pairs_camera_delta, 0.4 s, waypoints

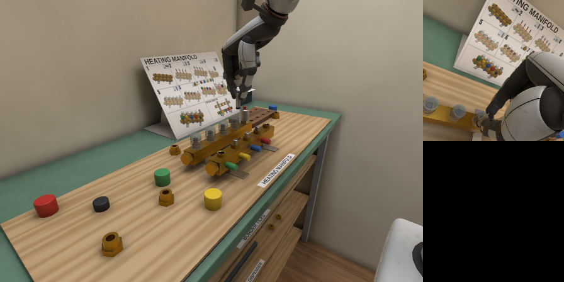R 75 -133 639, 1 90 43, -57 -34 74, 0, tips 22 53 176, 23 82 178, 10 64 89, -14 60 80, -31 60 72. Base. Camera 321, -2 -91 -41

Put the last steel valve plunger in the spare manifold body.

position x=-35 y=+47 z=-84 rotation rx=-1.0 ry=-1.4 rz=-0.8 grip=+1 thumb thumb_x=+2 thumb_y=+13 thumb_z=-4 index index_x=+2 index_y=-11 index_z=-4 middle middle_x=+0 middle_y=+0 middle_z=+0 ring ring_x=+0 ring_y=+0 ring_z=+0 little little_x=+1 little_y=+0 little_z=+0 | base forward=+0 left=+0 turn_left=+0.0
